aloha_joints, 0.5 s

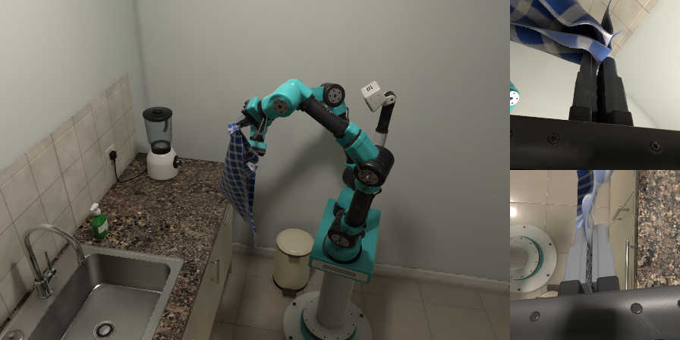R joints -31 27 96 36 54 -104, 503 84 1151, -13 75 -65, 92 33 20, 2. L joints -12 -10 73 -15 67 105, 434 438 1542, 79 -12 -60, 60 29 74, 4. Camera 13 1561 2135, 26 -80 -55, -94 -34 5
[-0.202, -0.179, 1.266, -0.270, 1.170, 1.826, 0.04, -0.534, 0.467, 1.683, 0.637, 0.948, -1.817, 0.02]

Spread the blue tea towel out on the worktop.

[0.133, -0.169, 1.309, 0.154, 1.222, 1.510, 0.00, -0.596, 0.274, 1.703, 0.228, 0.860, -1.509, 0.00]
